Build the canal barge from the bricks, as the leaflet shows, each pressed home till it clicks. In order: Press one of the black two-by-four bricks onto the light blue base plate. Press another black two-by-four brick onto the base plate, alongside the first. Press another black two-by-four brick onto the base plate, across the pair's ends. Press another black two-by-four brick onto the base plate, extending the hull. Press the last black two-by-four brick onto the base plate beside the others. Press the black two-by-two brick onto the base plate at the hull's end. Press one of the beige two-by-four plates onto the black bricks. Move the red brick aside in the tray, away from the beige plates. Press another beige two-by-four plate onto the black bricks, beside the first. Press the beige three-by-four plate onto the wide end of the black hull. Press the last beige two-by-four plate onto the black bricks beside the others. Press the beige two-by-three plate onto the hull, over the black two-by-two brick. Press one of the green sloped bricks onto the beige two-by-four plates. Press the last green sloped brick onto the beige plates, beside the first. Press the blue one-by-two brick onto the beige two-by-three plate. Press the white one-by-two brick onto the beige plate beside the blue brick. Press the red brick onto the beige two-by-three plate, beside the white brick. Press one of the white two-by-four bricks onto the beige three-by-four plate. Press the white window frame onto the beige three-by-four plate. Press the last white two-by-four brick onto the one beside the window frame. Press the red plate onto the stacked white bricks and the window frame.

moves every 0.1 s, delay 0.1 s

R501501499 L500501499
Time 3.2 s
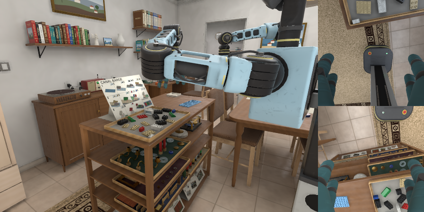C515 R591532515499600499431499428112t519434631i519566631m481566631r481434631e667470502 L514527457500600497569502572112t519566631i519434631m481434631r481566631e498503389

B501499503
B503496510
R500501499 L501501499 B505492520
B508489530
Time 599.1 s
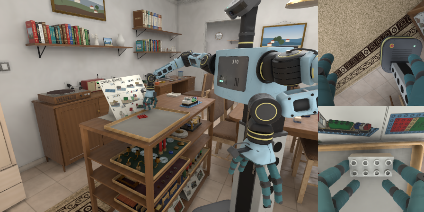C515 R481592576496600504557499582059t519463631i519538631m481527630r481472630e550504576 L567583357503600498471502596112t519566631i519434631m481434631r481566631e633509335

R511489503500502500500i500490499m500501500r500499500
R514489504500504500500t500508500i500487499m500497500r500503500
R518489505500506499500t500509499i500486498m500494499r500506499
R520489507500509499500i500485498
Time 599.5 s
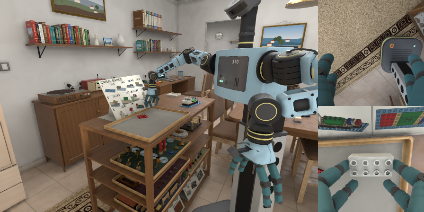C515 R484588577496600504559499581059t519463631i519538631m481528631r481471631e553499577 L567583357503600498471502596112t519566631i519434631m481434631r481566631e633509335

R522489508500512499500i500487498m500497499r500503499
R523489509500515499500t500507499i500489499m500501500r500499500e521479498
R524490510500517499500t500505500i500491500m500504501r500496501
R525491510500520499500i500492500m500505501r500495501
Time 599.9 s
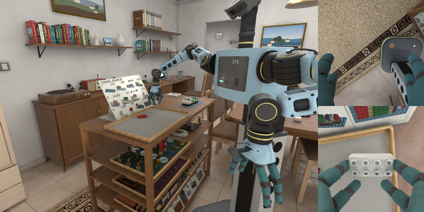C515 R491584580497600505569499573059t519463631i519538631m481525630r481474630e558492576 L567583357503600498471502596112t519566631i519434631m481434631r481566631e633509335

R526493510500522499500t500504500i500493500m500505501r500495501
R526494509500523499500i500492499r500497500
R526495509500524499500t500506500i500490499m500499500r500501500
R525495510500524500500t500508499i500486498m500496499r500504499
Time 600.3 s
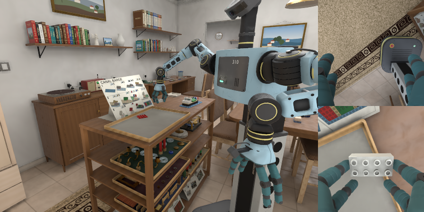C515 R500582584498600505584499554059t519463631i519538631m481530631r481469631e563485575 L567583357503600498471502596112t519566631i519434631m481434631r481566631e633509335

R526496511500524499500t500509499i500485498m500494499r500506499
R526496511500524500500
R527496510500524499500t500508499i500487499m500499500r500501500
R527496510500524499500t500506499i500489499m500502500r500498500
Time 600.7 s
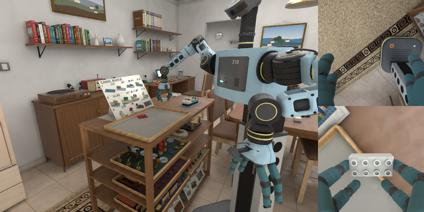C515 R508580588499600505595499531059t519463631i519538631m481525630r481474630e568480573 L567583357503600498471502596112t519566631i519434631m481434631r481566631e633509335

R526496510500524499500t500505499i500491499m500504500r500496500
R526497511500524499500i500492500m500505501r500495501
R526497511500524499500t500504500i500493500m500504501
R527497510501524499500t500506500i500491499m500501500r500499500
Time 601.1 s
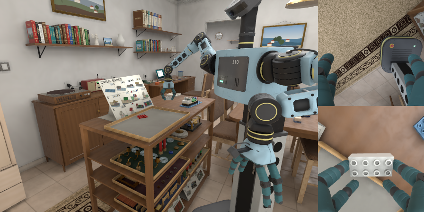C515 R518579593501600505600498502060t519463631i519538631m481529631r481470631e573475570 L567583357503600498471502596112t519566631i519434631m481434631r481566631e633509335

R527497510501524499500t500507500i500488499m500497500r500503500
R528497510501525500500t500508499i500486498m500495499r500505499
R527498510500524500500
R527499510500524500500i500487498m500498499r500502499
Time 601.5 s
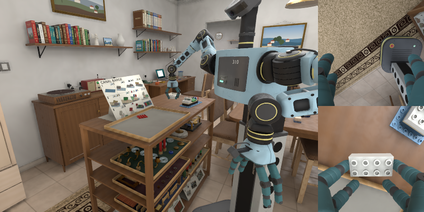C515 R526578596503600505598498479059t519463631i519538631m481526630r481473630e575472568 L567583357503600498471502596112t519566631i519434631m481434631r481566631e633509335

R526500511500524499500t500506500i500489499m500502500r500498500
R526500511501523499500t500505500i500491499m500504501r500496501
R526500511501521499500i500492499m500505501r500495501e513501499
R526500510501519499500
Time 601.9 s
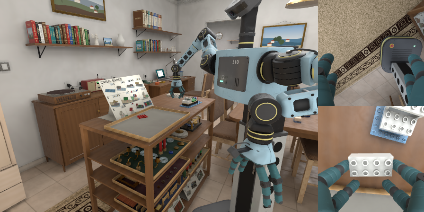C515 R535577601504600504588498452059t519462631i519538631m481528631r481471631e578469565 L567583357503600498471502596112t519566631i519434631m481434631r481566631e633509335

R525502510500516500500t500507500i500490499m500499500r500501500
R525503510500513500500t500508499i500487498m500496499r500504499
R523503510500510500500t500509499i500486498m500494499r500506499
R521504509500507499500m500496499r500504499
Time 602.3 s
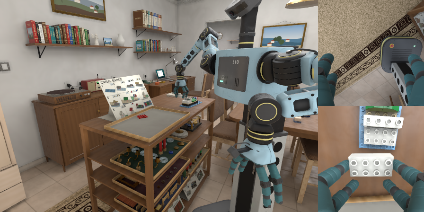C515 R542578604505600503580498440059t519463631i519538631m481527630r481472630e581469565 L567583357503600499471502596112t519566631i519434631m481434631r481566631e633509335

R518505507501505499500t500508499i500488499m500499500r500501500
R515507505t500506499i500490499m500503500r500497500
R511509503t500505500i500491500m500505501r500495501
R507511502i500492500m500505501r500495501
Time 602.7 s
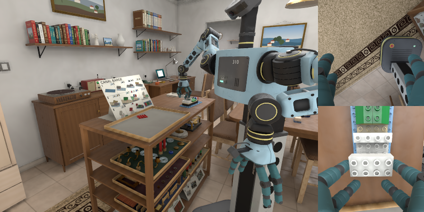C515 R548579607505600504577498436059t519463631i519538631m481526630r481473630e583469564 L567583357503600498471502596112t519566631i519434631m481434631r481566631e633509335

R503511500t500505500i500493500
R501510500t500507500i500489499m500499500r500501500
R499507499t500508499i500486498m500496499r500504499
Rt500509499i500485498m500494499r500506499
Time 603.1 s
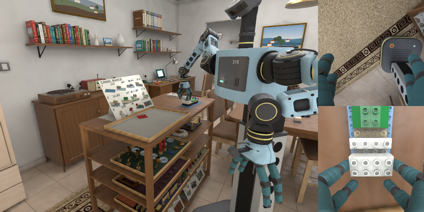C515 R550583608505600504576498436059t519463631i519538631m481529631r481470631e583470566 L567583357503600498471502596112t519566631i519434631m481434631r481566631e633509335

Rt500508499i500486498m500496499r500504499
R500501498t500507499i500488499m500499500r500501500
Rt500506499i500490499m500503500r500497500
R499501498t500505500i500491499m500505501r500495501
Rt500504500i500492499m500505501r500495501
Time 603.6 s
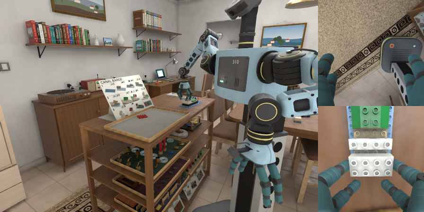C515 R550583608506600504576498436059t519463631i519538631m481525630r481474630e582471566 L567583357503600498471502596112t519566631i519434631m481434631r481566631e633509335

hold
Rt500508500i500489499m500498500r500502500
R500501499t500510499i500486498m500495499r500505499
R502501501499500501500i500485498m500493499r500507499
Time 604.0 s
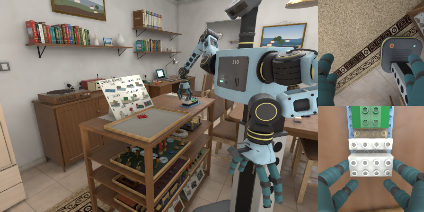C515 R550584608506600504576498436059t519463631i519538631m481528631r481471631e582471566 L567583357503600498471502596112t519566631i519434631m481434631r481566631e633509335

R502502502t500509499i500486498m500496499r500504499
R502502503t500507499i500488499m500501500r500499500
R501502501t500506499i500490499m500504500r500496500
R500503500t500505500i500492500m500505501r500495501
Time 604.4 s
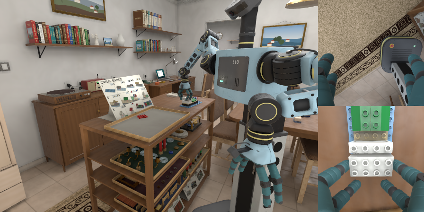C515 R551584609505600503576498436059t519463631i519538631m481525630r481474630e583472567 L567583357503600498471502596112t519566631i519434631m481434631r481566631e633509335

R499503499t500505500m500505501r500495501
R499503498
R499503498t500507500i500489499m500499500r500501500
R500502498t500508499i500486498m500496499r500504499
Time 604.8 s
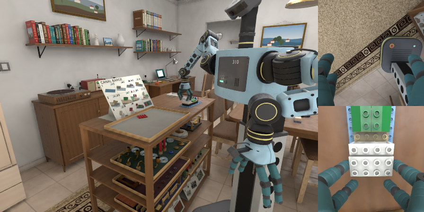C515 R551585609505600503577498436059t519463631i519538631m481530631r481470631e583472567 L567583357503600498471502596112t519566631i519434631m481434631r481566631e633509335

R500502498t500509499i500485498m500494499r500506499
Ri500486498m500496499r500504499
Rt500508500i500488499m500499500r500501500
Rt500507499i500490499m500502500r500498500
Rt500506500i500492500m500504501r500496501
Rt500505500m500505501r500495501
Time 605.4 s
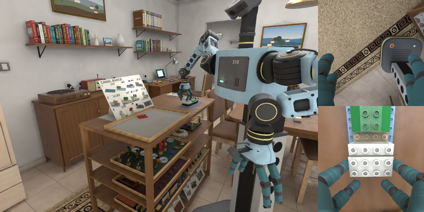C515 R551585609505600503577498436059t519462631i519537631m481525630r481474630e583472567 L567583357503600499471502596112t519566631i519434631m481434631r481566631e633509335

Ri500493500
Rt500506500i500491499m500501500r500499500
R500501499t500509499i500488498m500496499r500504499
Rt500510499i500486498m500494499r500506499
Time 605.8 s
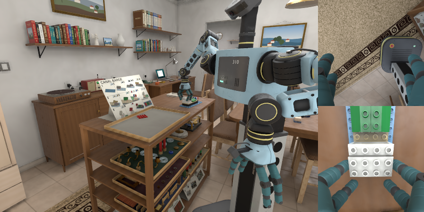C515 R551585609505600503577498436059t519462631i519538631m481529631r481470631e583472567 L567583357503600499471502596112t519566631i519434631m481434631r481566631e633509335

R501502500i500486498
Rt500509499i500487498m500498499r500502499
R500501499t500507499i500489499m500502500r500498500
Rt500506500i500491500m500504501r500496501
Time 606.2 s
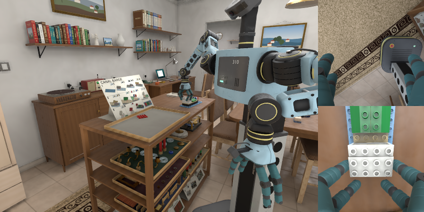C515 R551585610505600503576498436059t519463631i519538631m481524630r481475630e583473567 L567583357503600499471502596112t519566631i519434631m481434631r481566631e633509335

Rt500505500i500492500m500505501r500495501
Ri500493500m500505501r500495501
Ri500492499m500503500r500497500
Rt500507500i500489499m500498500r500502500
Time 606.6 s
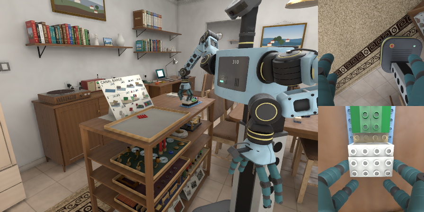C515 R551585610505600503577498436059t519462631i519538631m481529631r481470631e583473567 L567583357503600498471502596112t519566631i519434631m481434631r481566631e633509335

Rt500509499i500486498m500495499r500505499
Rt500507499i500489499
Rt500502500i500496500m500501500r500499500
Rt500499500i500501500m500505500r500495500
Rt500496500i500504500m500507501r500493501
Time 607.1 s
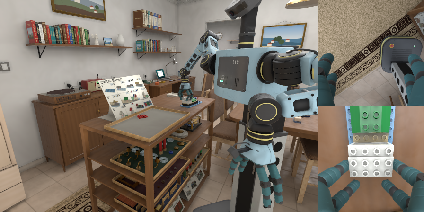C515 R551585610505600503577498436060t519462631i519538631m481527630r481473630e583473567 L567583357503600498471502596112t519566631i519434631m481434631r481566631e633509335

Rt500495500i500505500m500508500r500492500
Rt500489500i500511500m500517501r500484501
Rt500494500i500507500
Ri500504500
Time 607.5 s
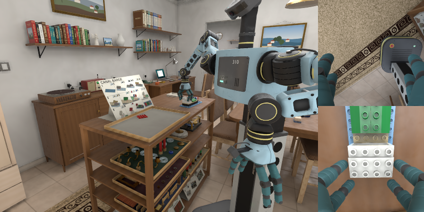C515 R551585610505600503576498436075t519454631i519545631m481539631r481461631e583473567 L567583357503600498471502596112t519566631i519434631m481434631r481566631e633509335

hold
Ri500499500
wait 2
R499497498
R499492498
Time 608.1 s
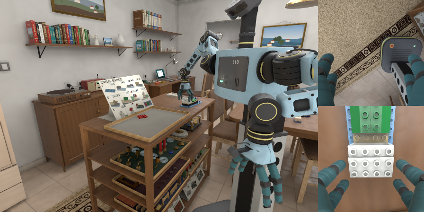C515 R551585610505600503576498436077t519453631i519547631m481546631r481454631e583473567 L567583357503600498471502596112t519566631i519434631m481434631r481566631e633509335

R500487497499500501500
R500484497499500502500
R500485498498500503500
R499487499498500503500
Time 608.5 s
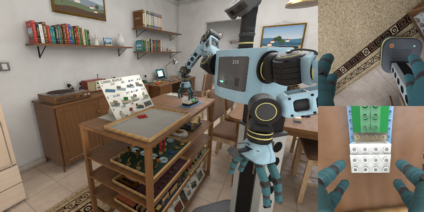C515 R552581610503600502577499436077t519453631i519547631m481546631r481454631e585471566 L567583357503600498471502596112t519566631i519434631m481434631r481566631e633509335

R499492499498500503500
hold
R499498498
Rt500505500i500495500m500496500r500504500
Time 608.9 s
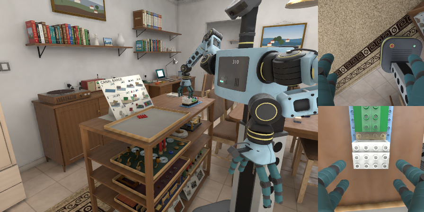C515 R551579610500600500577500436077t519453631i519547631m481546631r481454631e588471565 L567583357503600498471502596112t519566631i519434631m481434631r481566631e633509335

hold
Rt500505500m500496500
Rt500505500i500495500m500496500r500504500
Rt500505500i500495500m500496500r500504500
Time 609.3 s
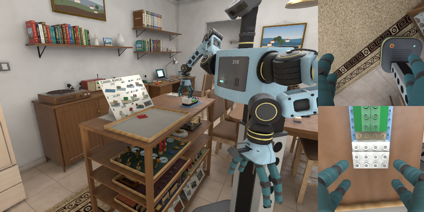C515 R551578610500600500577500436068t519458631i519542631m481543631r481457631e589471564 L567583357503600498471502596112t519566631i519434631m481434631r481566631e633509335

Rt500505500i500495500m500496500r500504500
Rt500505500i500495500m500495500r500504500
Rt500505500i500495500m500495500r500504500
Rt500505500i500495500m500495500r500505500
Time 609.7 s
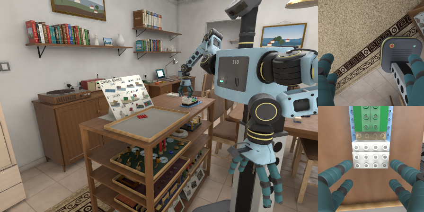C515 R551579610500600500577500436056t519464631i519537631m481538631r481461631e589471564 L567583357503600498471502596112t519566631i519434631m481434631r481566631e633509335

Rt500505500i500495500m500495500r500505500
Rt500505500i500495500m500495500r500505500
Rt500505500i500495500m500495500r500505500
Rt500505500i500495500m500495500r500505500
